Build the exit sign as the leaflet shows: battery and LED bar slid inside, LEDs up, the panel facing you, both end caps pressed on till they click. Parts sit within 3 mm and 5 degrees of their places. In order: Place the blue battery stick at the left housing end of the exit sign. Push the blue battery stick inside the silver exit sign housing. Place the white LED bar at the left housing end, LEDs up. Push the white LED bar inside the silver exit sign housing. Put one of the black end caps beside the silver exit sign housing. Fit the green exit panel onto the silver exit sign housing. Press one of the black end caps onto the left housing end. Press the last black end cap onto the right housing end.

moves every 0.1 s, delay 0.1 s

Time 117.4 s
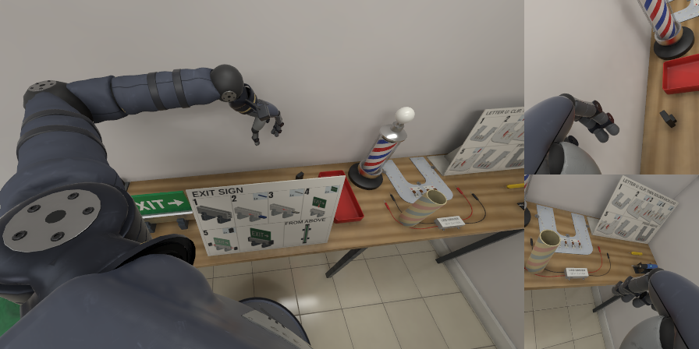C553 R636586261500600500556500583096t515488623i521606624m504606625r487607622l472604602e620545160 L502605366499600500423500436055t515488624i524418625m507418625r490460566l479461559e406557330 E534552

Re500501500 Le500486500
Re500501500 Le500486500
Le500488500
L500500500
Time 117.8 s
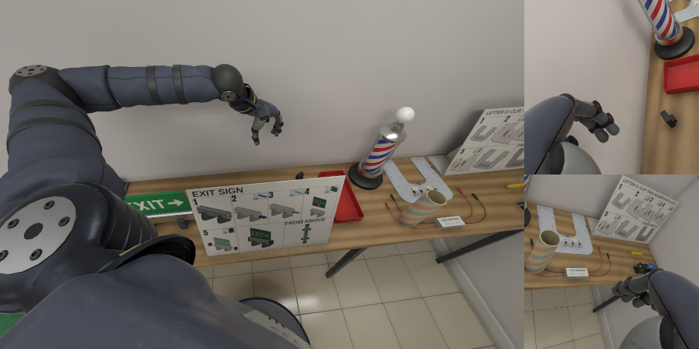C553 R636586261500600500556500583096t515488623i521606624m504606625r487607622l472604602e620545160 L502605366500600500423500436055t515488624i524418625m507418625r490460566l479461559e406551330 E534552

hold
hold
hold
L504505502
L509511503
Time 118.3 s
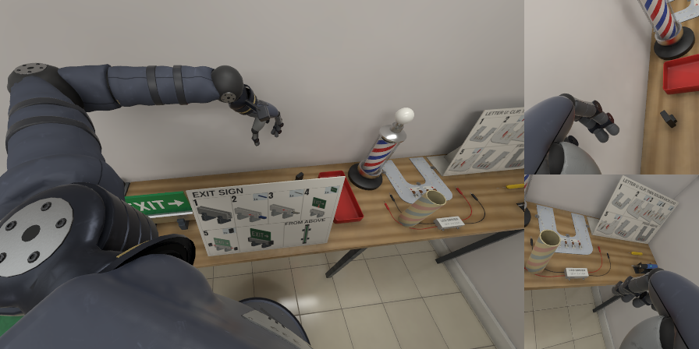C553 R636586261500600500556500583096t515488623i521606624m504606625r487607622l472604602e620546160 L502606366499600500423500436055t515488624i524418625m507418625r490460566l479461559e406550330 E534552

L515520505
L521528508
L525536510e528506517
L526539510e530508516
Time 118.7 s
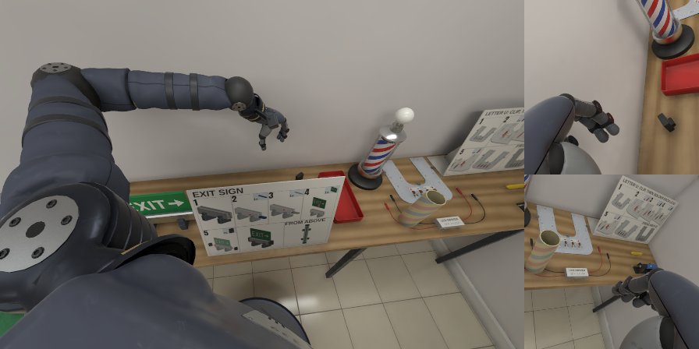C553 R636586261500600500556500583096t515488623i521606624m504606625r487607622l472604602e620546160 L507613368499600500423499436055t515488624i524418625m507418625r490460566l479461559e413552335 E534552

L526540511e533513515
L526540511e533516513
L526539510e534518511
L526539508e533520508
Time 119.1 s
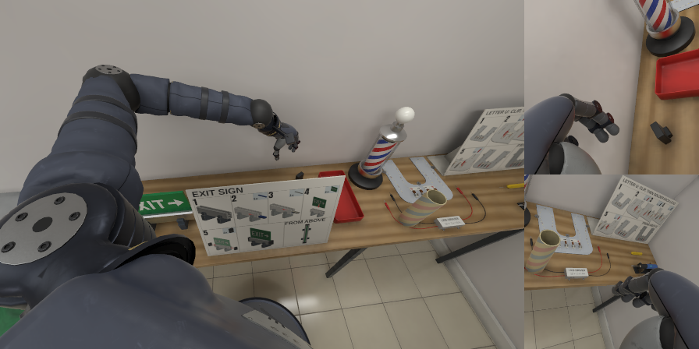C553 R636586261500600500556500583096t515488623i521606624m504606625r487607622l472604602e620545160 L520632374499600500423499436055t515488624i524418625m507418625r490460566l479461559e428556342 E534552

L526539508e534522506
L526539509e535523504
L524536509e532522501
L520528508e528518499
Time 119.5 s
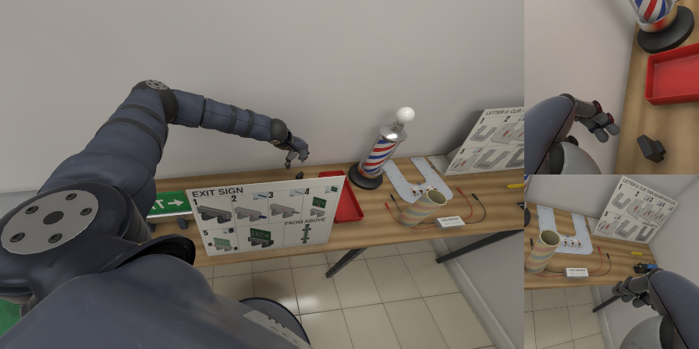C553 R636586261500600500556500583096t515488623i521606624m504606625r487607622l472604602e620545160 L532649377499600499423499436055t515488624i524418625m507418625r490460566l479461559e443565345 E534552

L514520506e520513499
L509513504e513509499
L504506502
hold
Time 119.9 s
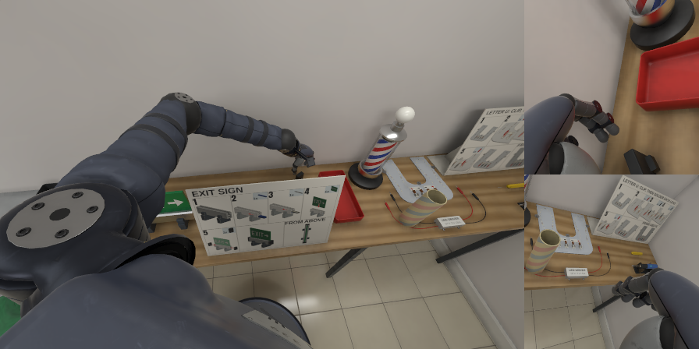C553 R636586261500600500556500583096t515488623i521606624m504606625r487607622l472604602e620545160 L539659380499600500423499436055t515488624i524418625m507418625r490460566l479461559e453571345 E534552

hold
hold
L500508501t500496500i500502500m500501500
L499517501t500492500i500504500m499504500r500500498l500500498
L499523501500500499500t500498500i500501500m500501500r500500501l499500500
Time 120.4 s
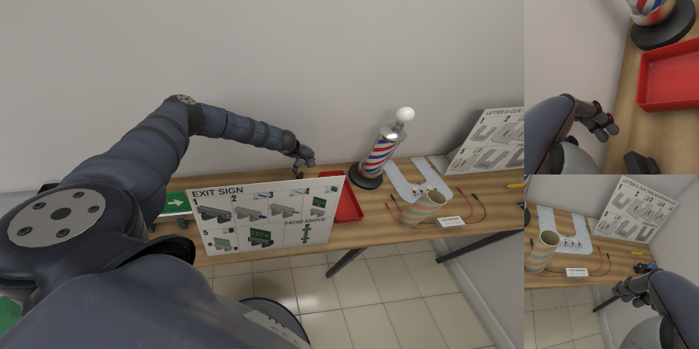C553 R636585261500600500556500583096t515488623i521606624m504606625r487607622l472604602e620545160 L539661380499600500423500436054t515488624i524419625m507418625r490460566l479461559e454573345 E534552

L499524502t500494500i500503500m500504500r500500499l500500499
L499520501t500502500i500500501m500501500r500500501l500500501
L499513500i500501500
L500506499501500500500i500499500m500499500
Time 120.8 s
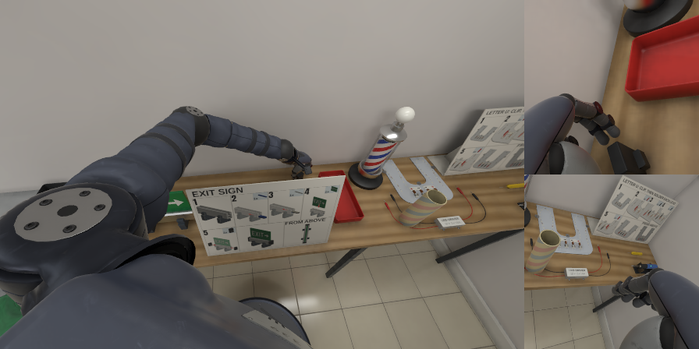C553 R636585261500600500556500583096t515488623i521606624m504606625r487607622l472604602e620545160 L539671381500600500423500436045t515482624i524422625m506422625r490460565l479461559e457579343 E534552

hold
hold
Lt500496500i500504500m500504500
Lt500495500i500505500m500505500
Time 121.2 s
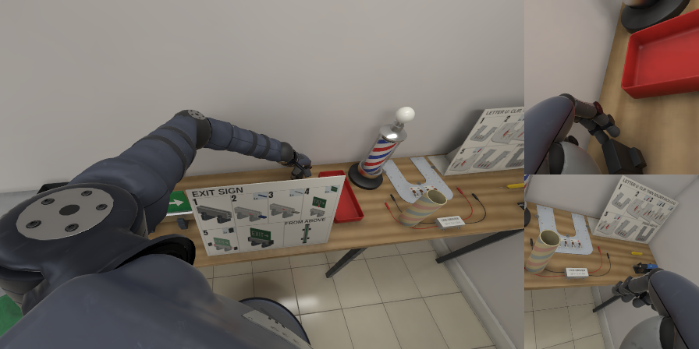C553 R636585261500600500556500583096t515488623i521606624m504606625r487607622l472604602e620545160 L539672381500600501423500436049t515485624i524421625m506421625r490460566l479461559e457580342 E534552

Li500505500m500505500
Lt500496500i500505500m500505500
Lt500496500i500505500m500505500
Li500505500m500505500
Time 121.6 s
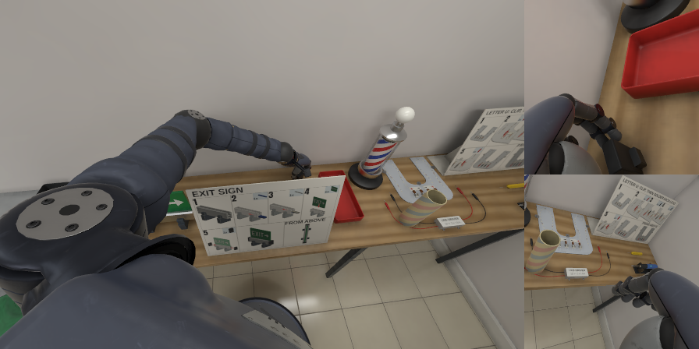C553 R636586261500600500556500583096t515488623i521606624m504606625r487607622l472604602e620545160 L539672381500600501423500436036t515479624i524428625m506428625r490460566l479461559e457580342 E534552

Lt500496500i500505500m500505500
Lt500496500i500505500m500505500
Lt500499500i500501500m500501500
L500500500t501494499i499502499m500502499r500500499l500500499
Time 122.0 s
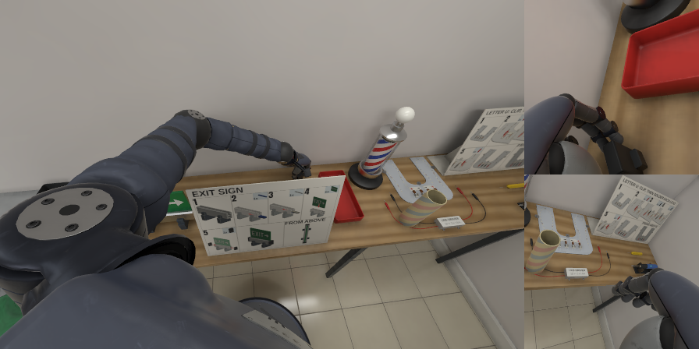C553 R636585261500600500556500583096t515488623i521606624m504606625r487607622l472604602e620545160 L539672381500600501423501436031t515478625i524432626m506433626r490460566l479461559e457580342 E534552

Lt501489498i499504499m500504498r500500497l501500497
Lt501486497i499506498m500505498
Lr500500497l501499497
Lt501487497i499508498m500507498r500500497l501500498
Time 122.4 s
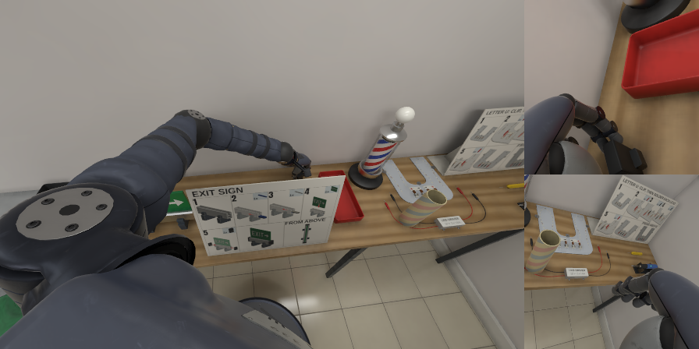C553 R636585261500600500556500583096t515488623i521606624m504606625r487607622l472604602e620545160 L539672381500600501423500436029t515476624i524432625m506432625r490460563l479461557e457580342 E534552

Ll500500498
Lr500500497l500500498
L501500500
Lr500499497l500499498
hold
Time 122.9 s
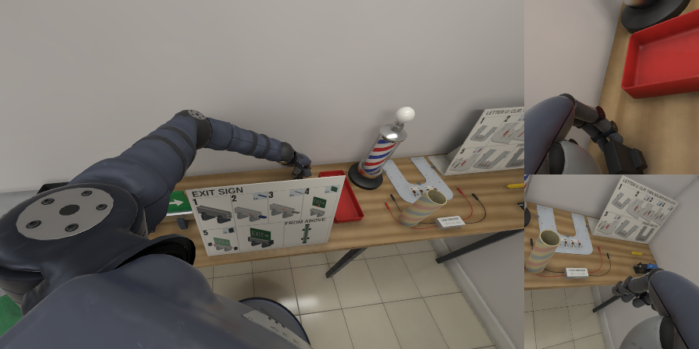C553 R636585261500600500556500583096t515488623i521606624m504606625r487607622l472604602e620545160 L539672381500600501423500436029t515476624i524432625m507433625r490460559l479460554e457580342 E534552

hold
L499492500r499499498l500499499
L497485499500501500500e494487504
L490483496499508502500e490479506
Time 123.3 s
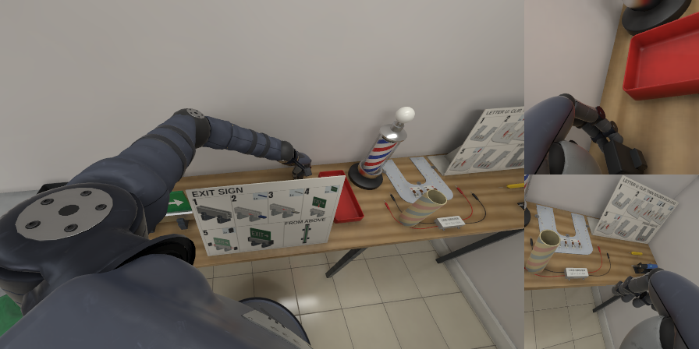C553 R636586261500600500556500583096t515488623i521606624m504606625r487607622l472604602e620545160 L539670381500600501423501436029t515476624i524433625m507433625r490458557l479459552e456579342 E534552

L481485491498515504500m499506498r500498499l500499499e487474507
L474486487497520506500
L471487485497524507500
L470487484497525507500
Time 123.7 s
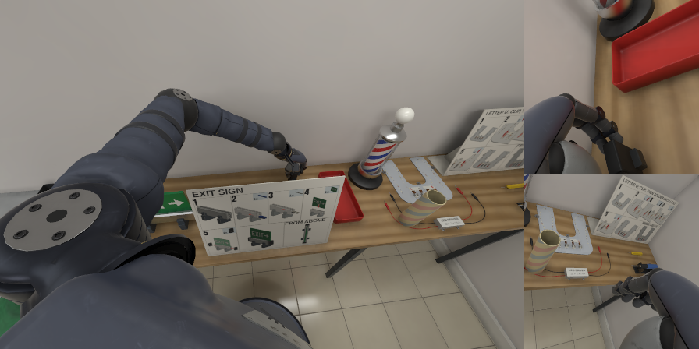C553 R636586261500600500556500583096t515488623i521606624m504606625r487607622l472604602e620546160 L530664376493600499410493457028t515476624i524432625m506434625r490457556l478458551e451569345 E534552

L469488484497525506500
L467489484497526504500
L465492483497527502500t503487497m501501499
L466494483497527499500
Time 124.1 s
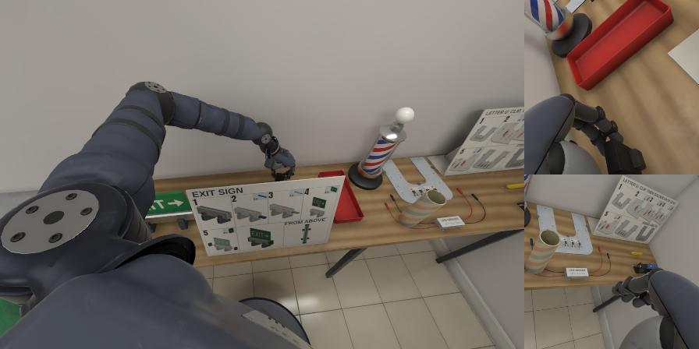C553 R636586261500600500556500583096t515488623i521606624m504606625r487607622l472604602e620546160 L515659369485599500401485494026t514475624i524432625m506436624r490457556l478458551e439565344 E534552

L467497483497526498500
L467499483497526497500
L466499484497526497500
L466499485497526497500e482500492
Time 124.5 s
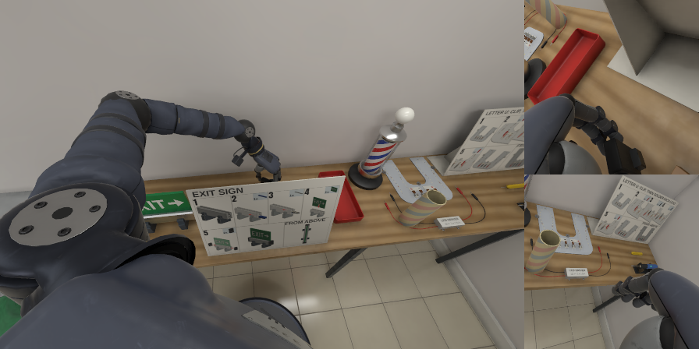C553 R636586261500600500556500583096t515488623i521606624m504606625r487607622l472604602e620546160 L501658362489599502407489534026t514475624i524431625m506436624r490457556l478458551e426568340 E534552

L466500484497526497500e484499493
L466500483498526497500e485499493
L467500483498526497500
L467501486497526497500t503489498i499510498m500502500
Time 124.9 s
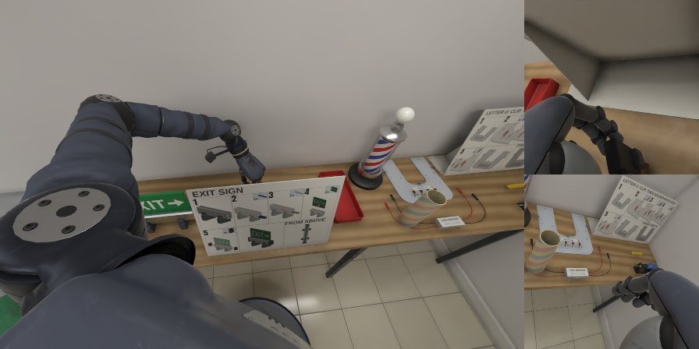C553 R636586261500600500556500583096t515488623i521606624m504606625r487607622l472604602e620546160 L486657355495600503427495568026t514475624i524431625m506436624r490457556l478458551e418568336 E534552

L467503488497526497500
L467505490498526498500
L466508491499526499500
L464512493499526500500
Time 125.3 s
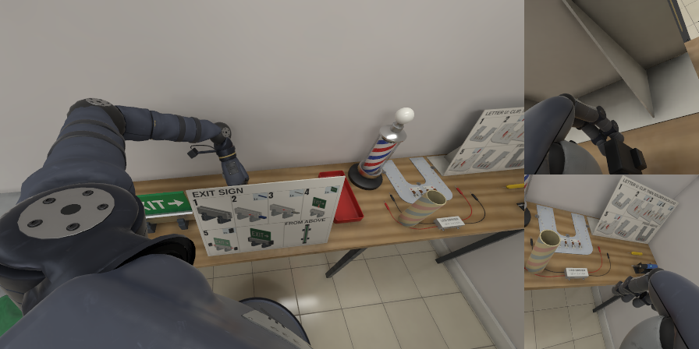C553 R636586261500600500556500583096t515488623i521606624m504606625r487607622l472604602e620546160 L472659349500600501460500592026t515475624i525431626m506436624r490457556l478458551e414568334 E534552

L464516495499525500500e501502501
L469518497499522500500
L476518499500518500500
L486517498500511501500
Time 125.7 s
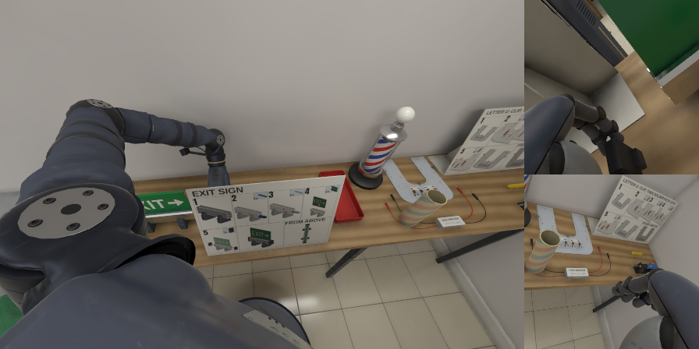C553 R636585261500600500556500583096t515488623i521606624m504606625r487607622l472604602e620545160 L457666347501600499494501600026t515475624i525432626m506436624r490457556l478458551e413568334 E534552

L495514498500504501500
L500508499
hold
hold
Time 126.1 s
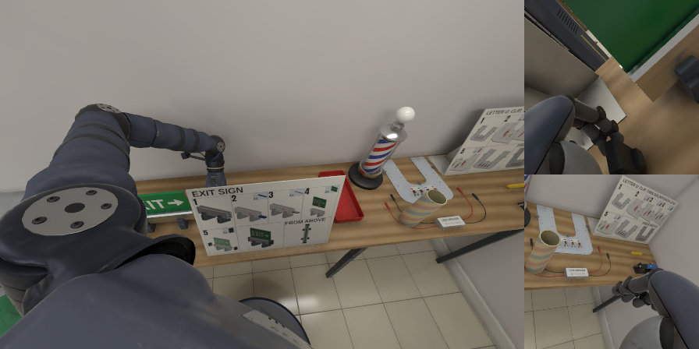C553 R636585261500600500556500583096t515488623i521606624m504606625r487607622l472604602e620545160 L455671347500600499501501600026t515475624i525432626m506436624r490457556l478458551e415571334 E534552

hold
L500500501500499501500
L502502502500498503500
L503503501499497503500
L501503501499498502500
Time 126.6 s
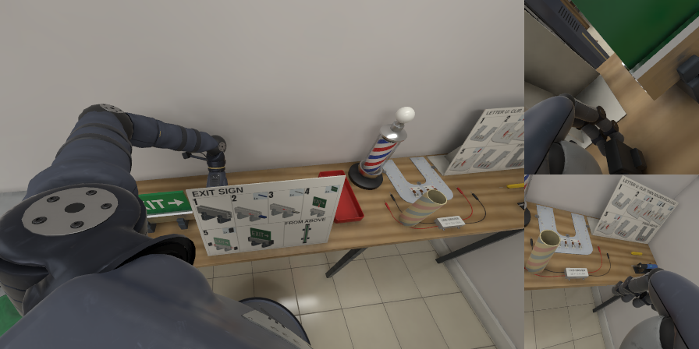C553 R636585261500600500556500583096t515488623i521606624m504606625r487607622l472604602e620545160 L455671347498600499500501600026t515475624i525432626m506436624r490457556l478458551e416572335 E534552

L500503500t503488497i497511497m500501500
L500503499
L500502499
L500500500
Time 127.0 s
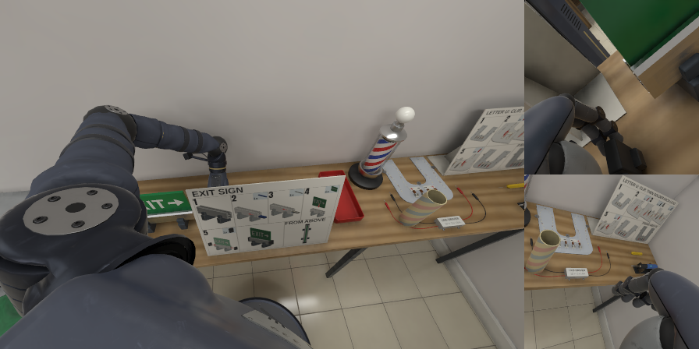C553 R636585261500600500556500583096t515488623i521606624m504606625r487607622l472604602e620545160 L455672347497600498498502600026t515475624i524432626m506436625r490457556l478458551e417573335 E534552

hold
hold
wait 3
Lt501492498i499507498m501500500
Lt500498500i500502500m501500500
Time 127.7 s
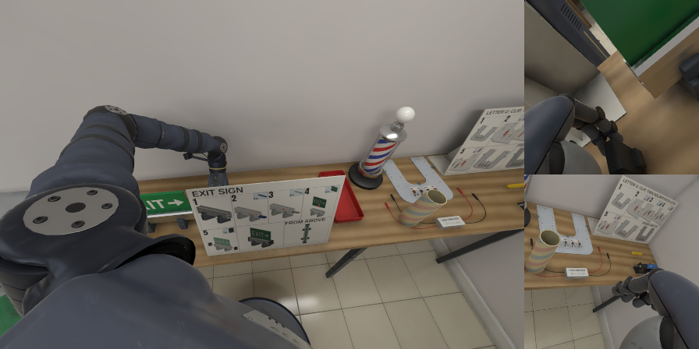C553 R636585261500600500556500583096t515488623i521606624m504606625r487607622l472604602e620545160 L455672347497600498498502600026t515475624i524432626m506436625r490457556l478458551e417573335 E534552

Lt500501500i500499500m500499500
L500500500t500502500i500498500m499498500
Lt500503500i500497500m499496500
Lt500504500i500496500m500494500
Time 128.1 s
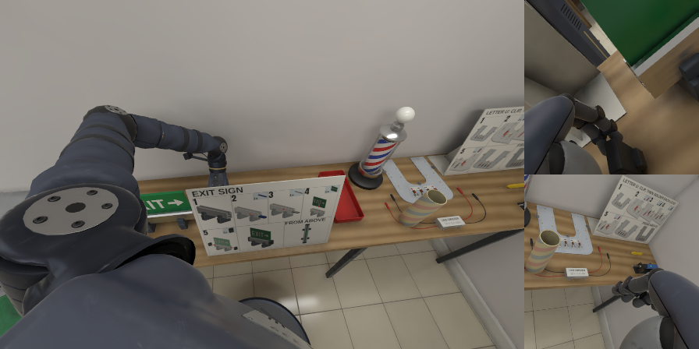C553 R636585261500600500556500583096t515488623i521606624m504606625r487607622l472604602e620545160 L455672347497600498498502600030t515477624i524429626m506435625r490457556l478458551e417573335 E534552

Lt500512500i500489499m500485500r500501502l500501501
Lt500510500m500486500r500502506l501502505
Li500493500r500502504l501503505
Lr500502506l501502505
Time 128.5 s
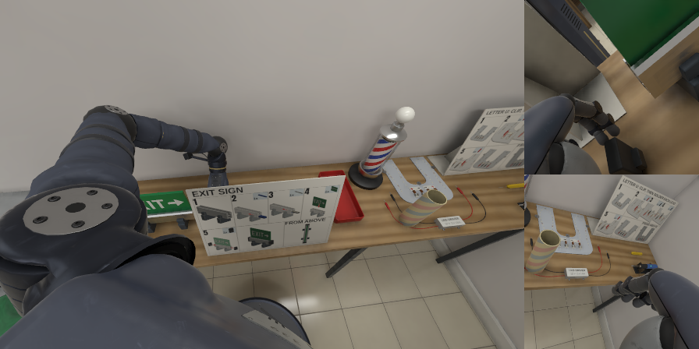C553 R636585261500600500556500583096t515488623i521606624m504606625r487607622l472604602e620545160 L455672347497600498498502600053t515487624i524419625m506420625r490458559l478460554e417573335 E534552

Lr500501505l500500503
Lm501500501l500500503
L500500500500500501500
L502499500500500504500r500500501
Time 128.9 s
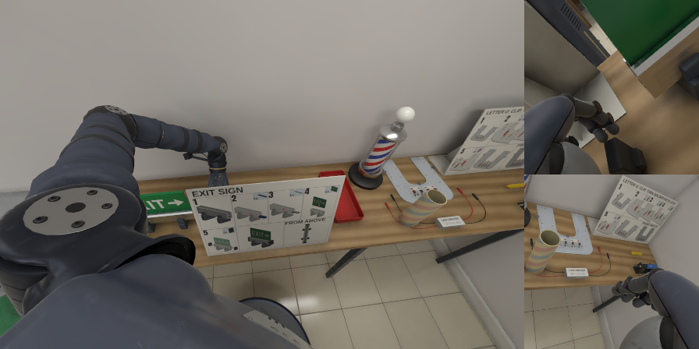C553 R636585261500600500556500583096t515488623i521606624m504606625r487607622l472604602e620545160 L455672347496600498498502600056t515489624i524418626m506418625r490460565l479461558e417573335 E534552

L504498500500500509500r500500501l500500501
L505497500501501514500
L507496499501502518500
L508496499501502522500
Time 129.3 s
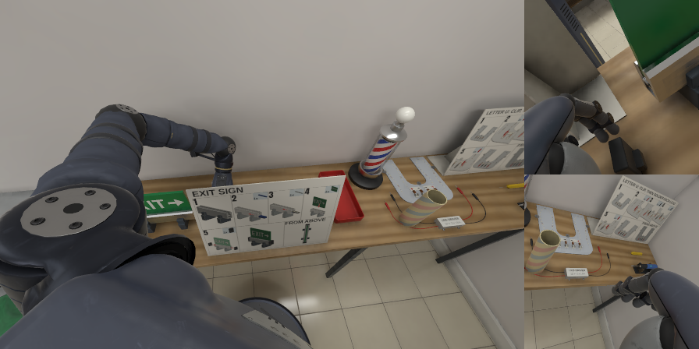C553 R636585261500600500556500583096t515488623i521606624m504606625r487607622l472604602e620545160 L456671347480598499499501600056t515489624i524418626m507418626r490460566l478461559e422573337 E534552

L509497499501502524500i500501500
L509499499501502525500
L509501499501503524500
L507502499501502522500e543514502
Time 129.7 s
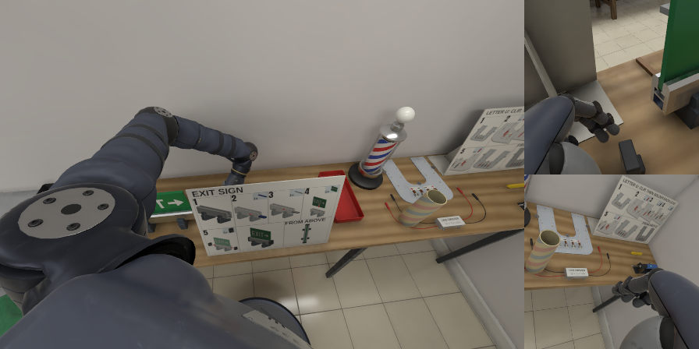C553 R636585261500600500556500583096t515488623i521606624m504606625r487607622l472604602e620545160 L459670347446584501502500600055t515489624i524418626m507418626r490460566l478461559e438577341 E534552

L506502499501502519500
L505502500500501513500
L502502499500501508500
L500501500500501504500
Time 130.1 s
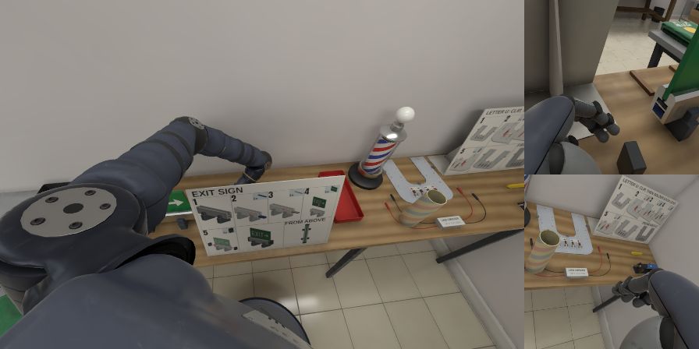C553 R636586261500600500556500583096t515488623i521606624m504606625r487607622l472604602e620545160 L460670347427568503504500600055t515489624i524418626m507418626r490460566l478461559e454584341 E534552

hold
L500500500
hold
L499501500m500501500
L494504499501503499500t500493500i500503500m499504499r500500499
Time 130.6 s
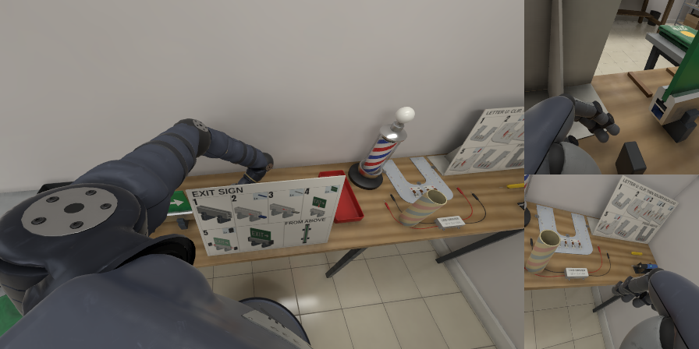C553 R636585261500600500556500583096t515488623i521606624m504606625r487607622l472604602e620545160 L460670347426567504505500600055t515489624i524418626m507418626r490460566l478461559e456585340 E534552

L489508499501505499500t500497501m500503500r500500501
L489508499500503500500t500491499i499505499m500504499r500500499l500500499
L492507500t500501500i500501500m500500501r500500501l501500500
L496504501m500499500
